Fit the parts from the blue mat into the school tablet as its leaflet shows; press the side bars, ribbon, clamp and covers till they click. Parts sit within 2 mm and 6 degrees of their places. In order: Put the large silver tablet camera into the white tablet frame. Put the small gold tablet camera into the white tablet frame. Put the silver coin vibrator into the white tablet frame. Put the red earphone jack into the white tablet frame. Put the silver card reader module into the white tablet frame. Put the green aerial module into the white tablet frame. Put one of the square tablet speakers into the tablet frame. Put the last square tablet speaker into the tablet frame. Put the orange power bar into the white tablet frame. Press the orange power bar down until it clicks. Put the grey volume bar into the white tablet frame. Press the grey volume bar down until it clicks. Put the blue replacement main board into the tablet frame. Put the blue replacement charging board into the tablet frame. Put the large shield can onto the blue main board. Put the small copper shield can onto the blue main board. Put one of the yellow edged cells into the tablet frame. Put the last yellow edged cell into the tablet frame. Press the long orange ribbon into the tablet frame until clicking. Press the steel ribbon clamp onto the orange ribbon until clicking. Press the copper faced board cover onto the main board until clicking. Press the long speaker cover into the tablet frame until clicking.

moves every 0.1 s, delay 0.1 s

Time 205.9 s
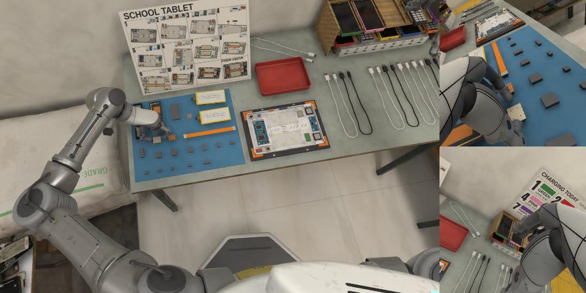C569 R609619366500600500494500600104t509490633i525612635m507613635r489613631e671607292 L443732350508597477402504483017t516472622i518426624m507453580r489456571e398666277

hold
L500500498
Lt500498500i500502500
L500499499t501495500i500505500
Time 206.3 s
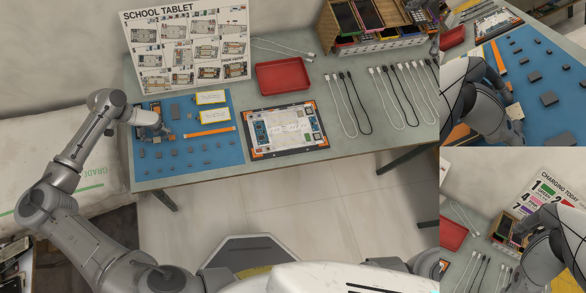C569 R609619366500600500494500600104t509490633i525612635m507613635r489613631e671607292 L443733350508597477402504483017t516472622i518426624m507453580r489456571e398667277

Lt501495500i500505500
Lt501495500i501506500
Lt500499499i500502499
Lt500496499i500504498m500500499r500500498
Lm500500496r500500497
Lt500495499r500500497
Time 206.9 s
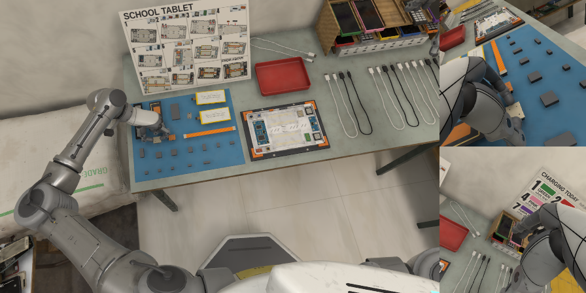C569 R609619366500600500494500600104t509490633i525612635m507613635r489613631e671607292 L443733350508597477402504483010t517468622i518431624m507453580r489456571e398667277

Lm500500497r500500497
Lt500496499m500500497r500500497
Lt500496499m500500497r500500497
hold
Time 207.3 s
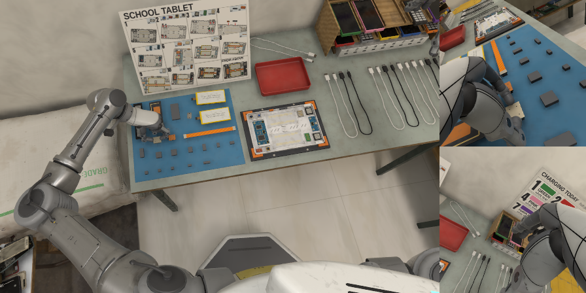C569 R609619366500600500494500600104t509490633i525612635m507613635r489613631e671607292 L443733350508597477402504483010t517468622i518431623m507453575r489456567e398667277

L500499499t500496499m500500498r500499498
L500498499
L500497499
L501495499
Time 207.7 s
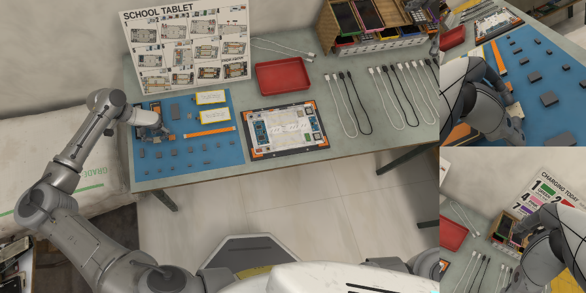C569 R609619366500600500494500600104t509490633i525612635m507613635r489613631e671607292 L443733350508597477402504483010t517468622i518431624m507453572r489455564e398666277

L501492499t500497499
L500490499
L500490499m500500501r500500501
L500491499
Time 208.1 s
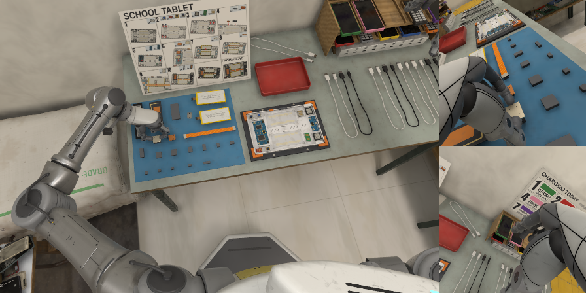C569 R609619366500600500494500600104t509490633i525612635m507613635r489613631e671607292 L443730350508597477402504483010t517468622i518431624m507453572r489455564e397665277

hold
hold
L500499499
hold
hold
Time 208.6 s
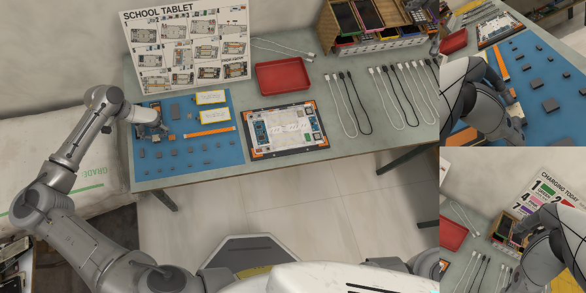C569 R609619366500600500494500600104t509490633i525612635m507613635r489613631e671607292 L443728350508597477402504483010t517468622i518431624m507453573r489455565e397664277

L509496500
L519493500499500500500
L531493500499500501500
L540494500499500501500
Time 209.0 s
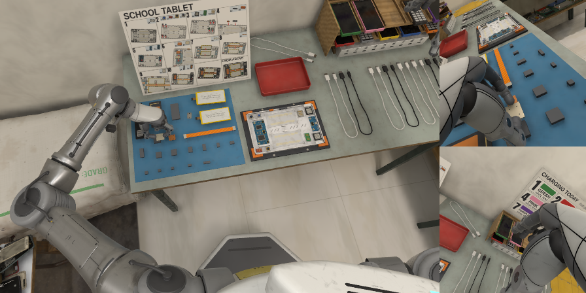C569 R609619366500600500494500600104t509490633i525612635m507613635r489613631e671607292 L448726350508597476402504483010t517468622i518431624m507453573r489455565e397664278

L547495501e511504517
L552495501499500500500
L553495501498500500500
L553496501
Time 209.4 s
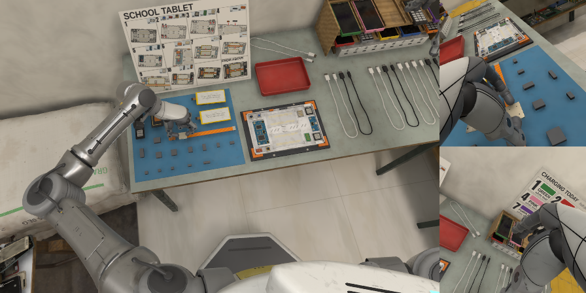C569 R609619366500600500494500600104t509490633i525612635m507613635r489613631e671607292 L470724350507596474401502483010t517468622i518431624m507453573r489455565e401666283

L552497501499500500500
L552497500499500500500
L553498501499499500500
L553499501e527506524
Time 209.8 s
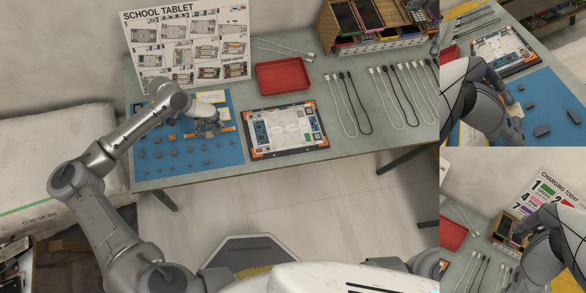C569 R609619366500600500494500600104t509490633i525612635m507613635r489613631e671607292 L493723350506596471401501483010t517468622i518431624m507453573r489455565e411670292

L552499501499500500500
L551500501
L550502501499500500500
L548503501t500496499
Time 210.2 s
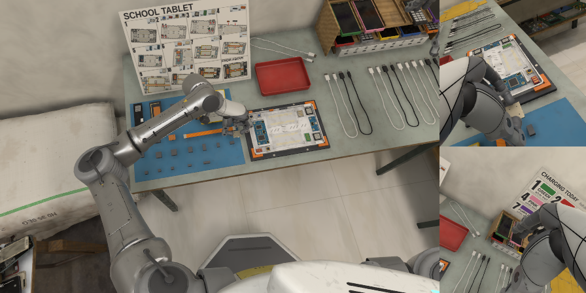C569 R609619366500600500494500600104t509490633i525612635m507613635r489613631e671607292 L516724351505595469401500483010t517468622i518431624m507453573r489455565e424673302

L542504500500499500500t500496499m500500499r500500499
L534505500500499500500t500496499
L523507500500500500500t500496499i501504499
L513508499500500500500
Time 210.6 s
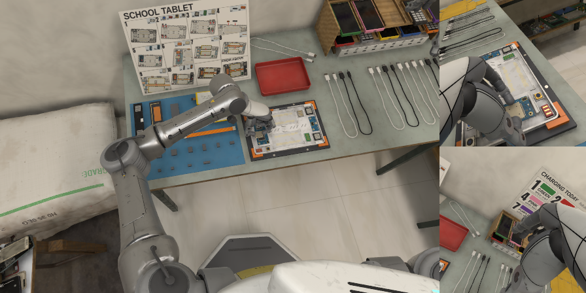C569 R609619366500600500494500600104t509490633i525612635m507613635r489613631e671607292 L534726351505594467402499483010t517468622i518431624m507453572r489455564e437676309

L505506499t500497499i500503499
L500503499i500503499
Lm500500501r500500501
hold
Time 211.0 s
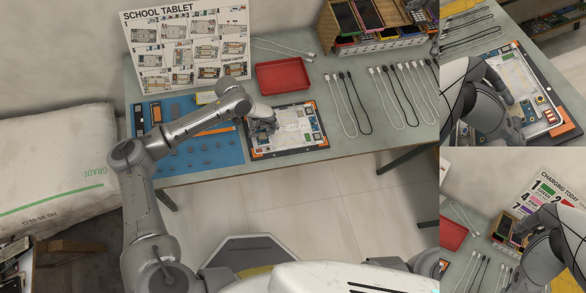C569 R609619366500600500494500600104t509490633i525612635m507613635r489613631e671607292 L536729351504594467402499483010t517468622i518431624m507453572r489455564e441678310

hold
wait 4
L498499499
hold
hold
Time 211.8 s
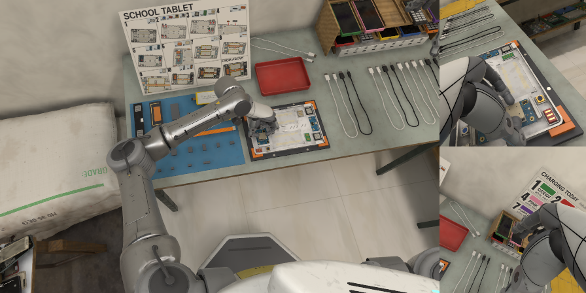C569 R609619366500600500494500600104t509490633i525612635m507613635r489613631e671607292 L536729351505594467402499482010t517468622i518431624m507453573r489455565e440678310

hold
L499501499498500499500
L499502499496500499500
L499503499
L499503499499500500500
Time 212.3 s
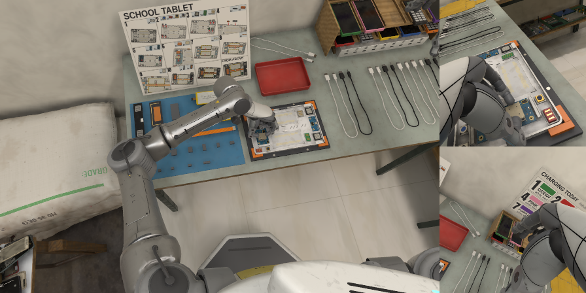C569 R609619366500600500494500600104t509490633i525612635m507613635r489613631e671607292 L536729351505593465402499482010t517468622i518431624m507453573r489455565e441678310

L499502498
hold
L498500498
L498500497
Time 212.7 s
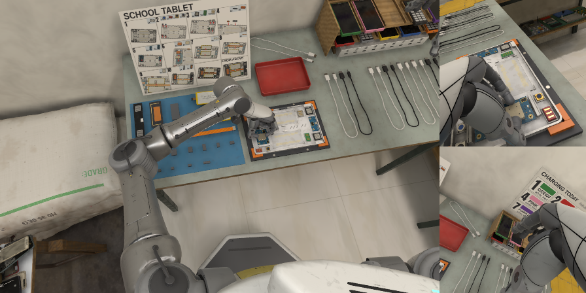C569 R609619366500600500494500600104t509490633i525612635m507613635r489613631e671607292 L535730351505593464402499482010t517468622i518431624m507453573r489455565e442679310

L498499497502500498500
L498499497504500497500
L498500498505500497500
L498500498505500497500
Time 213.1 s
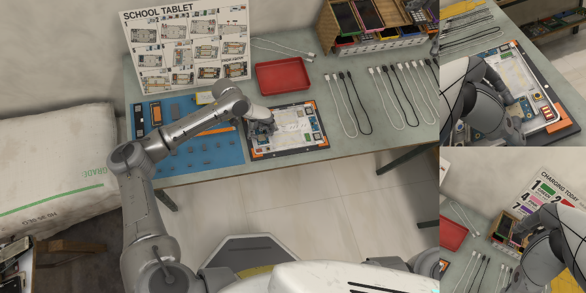C569 R609619366500600500494500600104t509490633i525612635m507613635r489613631e671607292 L535731350507594466402502483010t517467622i518430624m507453573r489455565e440680308

L499500498503499497500
L499500499
L499499500501500500500
hold
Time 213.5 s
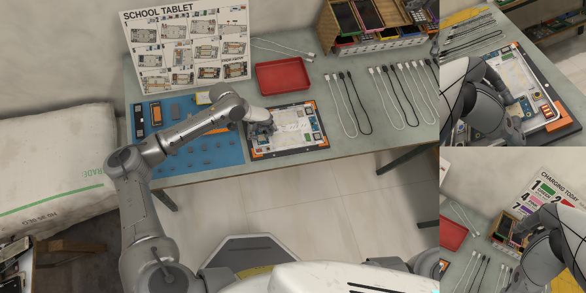C569 R609619366500600500494500600104t509490633i525612635m507613635r489613631e671607292 L535731350511595471402506482009t517467622i518430624m507453573r489455565e438682306

hold
hold
Lt500499500i501502499
Lt500501500i500501500
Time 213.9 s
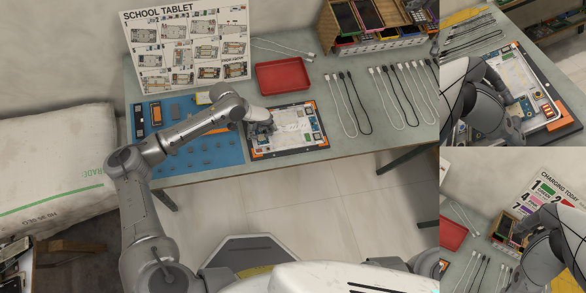C569 R609619366500600500494500600104t509490633i525612635m507613635r489613631e671607292 L535731351511595471402506482009t517467622i518430624m507453573r489455565e438681306

Li500499500
Lt500501500
Lt500501500i500498500
Lt500503500i500497500m500500503r500501503
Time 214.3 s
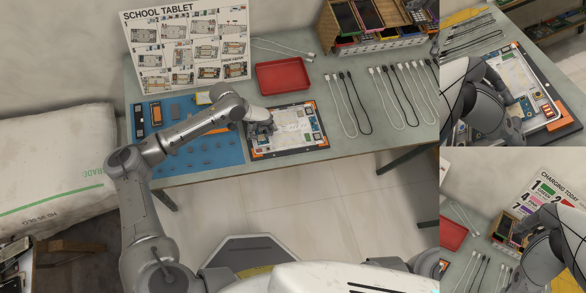C569 R609619366500600500494500600104t509490633i525612635m507613635r489613631e671607292 L535731351511595471402506482011t517468622i518430624m507453573r489455565e438681306

Lm500500505r500501504
Li500499499m499500505r500501505
Lm499500504
L500497498
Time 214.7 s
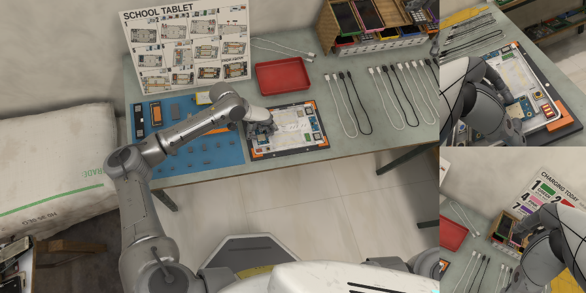C569 R609619366500600500494500600104t509490633i525612635m507613635r489613631e671607292 L535731351511595471402506482014t516470622i518427624m507453578r489456569e438681306

L499494499m500500501
L499491500
L498489502r500500501
L496488504m500500501
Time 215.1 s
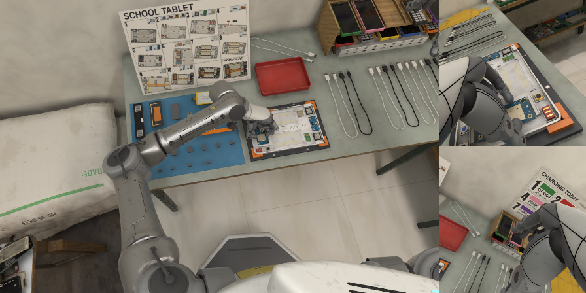C569 R609619366500600500494500600104t509490633i525612635m507613635r489613631e671607292 L535729351511595471402506482014t516471622i518427623m506453579r489456570e437680307

L496490504
L497494501
hold
hold
